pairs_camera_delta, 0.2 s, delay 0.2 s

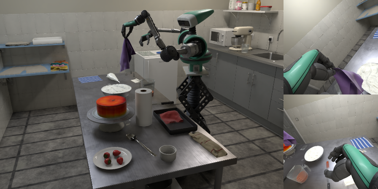R 32 -497 2428, 3 87 -49, -100 1 -5, 34, tips 15 22 125, 21 71 125, 4 71 125, -12 72 122, -27 74 110. L -123 -437 1871, -27 89 36, 95 30 -1, 0, tips 15 -40 125, 21 -52 126, 4 -46 125, -13 -47 121, -28 -49 109. Base. Camera 1594, -1 -94 -34

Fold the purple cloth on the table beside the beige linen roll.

R: position x=-1 y=+16 z=+2 rotation rx=-4.1 ry=+3.6 rz=+1.6 grip=+1 thumb thumb_x=+0 thumb_y=+0 thumb_z=+0 index index_x=+0 index_y=+0 index_z=+0 middle middle_x=+0 middle_y=+0 middle_z=+0 ring ring_x=+0 ring_y=+0 ring_z=+0 little little_x=+0 little_y=+0 little_z=+0 | L: position x=+15 y=-20 z=+61 rotation rx=-0.1 ry=-3.7 rz=-3.4 thumb thumb_x=+1 thumb_y=-20 thumb_z=-8 index index_x=-1 index_y=+12 index_z=-5 middle middle_x=+1 middle_y=+5 middle_z=-3 ring ring_x=+0 ring_y=+0 ring_z=+0 little little_x=+0 little_y=+0 little_z=+0 | base forward=+0 left=+0 turn_left=+0.0
